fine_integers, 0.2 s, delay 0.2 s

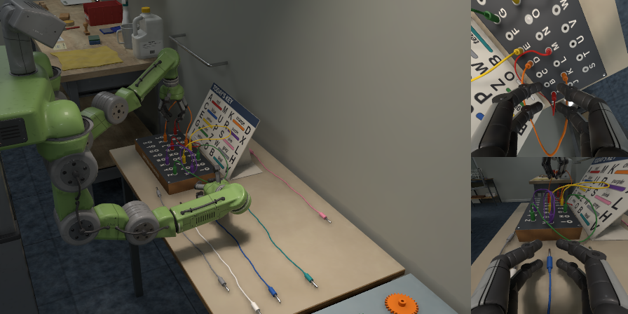R 547 45 73, 2 93 -37, 100 -2 0, 21, tips 18 -18 146, 18 18 147, -18 18 147, -18 -19 146. L 587 447 165, 6 11 -99, -82 57 1, 21, tips 18 19 147, 18 -19 146, -18 -19 147, -18 19 146. Base. Camera -61 -1358 1051, 40 78 -49, 89 -45 1
54697,4535,7346,-15001,-14719,-10139,2075,1837,-1831,14627,1842,1843,14660,-1842,1847,14664,-1842,-1917,14611,58686,44700,16489,-14123,26850,977,2127,1835,1856,14669,1842,-1871,14635,-1842,-1869,14657,-1842,1865,14632,0,0,0

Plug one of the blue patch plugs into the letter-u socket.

54735,4526,7312,-15003,-14722,-10129,2084,1837,-1863,14632,1842,1851,14656,-1842,1866,14671,-1842,-1909,14615,61446,43751,17137,-20419,24048,-289,2133,1834,1865,14668,1842,-1881,14630,-1842,-1852,14656,-1842,1847,14632,-9,-1,4
